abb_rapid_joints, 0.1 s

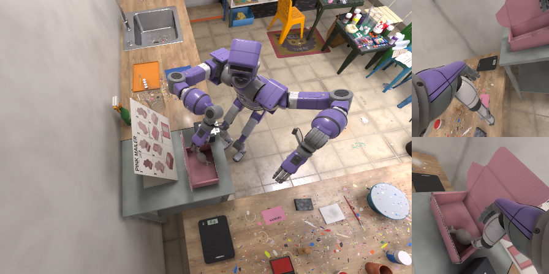R joints 136 10 -85 100 68 -96 89, 507 79 132, 0 -1 -100, 100 -2 0, 47, tips 15 18 124, 21 78 125, 4 81 125, -13 79 121. L joints 89 125 -44 119 113 -60 3, 340 456 168, 0 0 -100, -100 0 0, 96, tips 15 12 123, 21 -106 124, 4 -106 125, -13 -107 122. Torso joints 359. Base. Camera 776 397 1065, -31 -33 -89, -69 73 -3
T_ROB_R: MoveAbsJ [136.3,10.2,-85.0,100.1,68.4,-95.6,88.6], vmax, fine, tool0;
T_ROB_R: g_MoveTo 46.9;
T_ROB_R: Set_thumb [15.4,17.7,124.2];
T_ROB_R: Set_index [21.0,78.1,125.2];
T_ROB_R: Set_middle [3.8,81.0,125.2];
T_ROB_R: Set_ring [-12.7,79.3,121.3];
T_ROB_L: MoveAbsJ [89.3,125.5,-44.0,119.4,113.2,-59.9,3.3], vmax, fine, tool0;
T_ROB_L: g_MoveTo 96.0;
T_ROB_L: Set_thumb [15.0,12.0,123.1];
T_ROB_L: Set_index [21.1,-105.6,124.2];
T_ROB_L: Set_middle [4.0,-106.2,125.3];
T_ROB_L: Set_ring [-12.6,-106.9,121.5];
Set_torso [359.0];
Set_base [0.0,0.0,0.0];

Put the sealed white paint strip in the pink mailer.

T_ROB_R: MoveAbsJ [139.2,17.0,-78.4,109.6,74.1,-94.8,78.6], vmax, fine, tool0;
T_ROB_R: g_MoveTo 36.0;
T_ROB_R: Set_thumb [15.8,28.0,122.7];
T_ROB_R: Set_index [21.0,71.4,124.7];
T_ROB_R: Set_middle [3.8,75.8,124.8];
T_ROB_R: Set_ring [-12.7,75.4,121.3];
T_ROB_L: MoveAbsJ [89.2,125.5,-43.9,119.4,113.1,-59.9,3.4], vmax, fine, tool0;
